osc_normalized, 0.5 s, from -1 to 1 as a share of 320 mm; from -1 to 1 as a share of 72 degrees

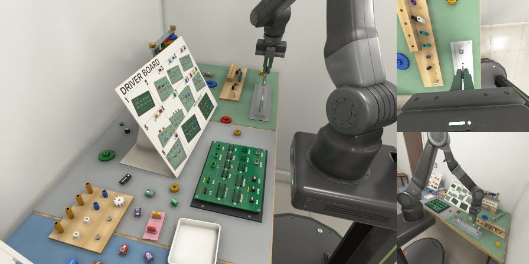R 286 -436 912, 0 -8 -100, -100 0 0, 5. Camera 305 602 1372, 20 -76 -62, -97 -26 1

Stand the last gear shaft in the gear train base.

[-0.001, 0.001, -0.082, 0.000, 0.000, 0.000, 1.00]
